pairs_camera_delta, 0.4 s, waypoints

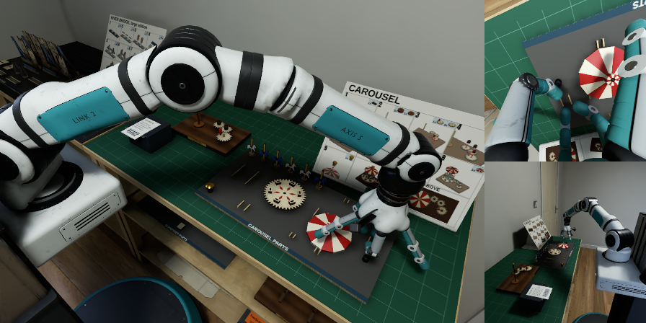R 294 182 669, -2 76 65, 33 -61 72, 25, tips 0 -21 132, 112 -36 129, 12 17 132, -12 16 132, -111 -36 131. Base. Camera 644, 1 -76 -65

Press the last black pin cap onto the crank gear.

position x=+8 y=+40 z=+15 rotation rx=-0.4 ry=-0.4 rz=-1.0 thumb thumb_x=+0 thumb_y=+0 thumb_z=+0 index index_x=+0 index_y=+0 index_z=+0 middle middle_x=+0 middle_y=+0 middle_z=+0 ring ring_x=-1 ring_y=+0 ring_z=+0 little little_x=-3 little_y=-1 little_z=-3 | base forward=+0 left=+0 turn_left=+0.0
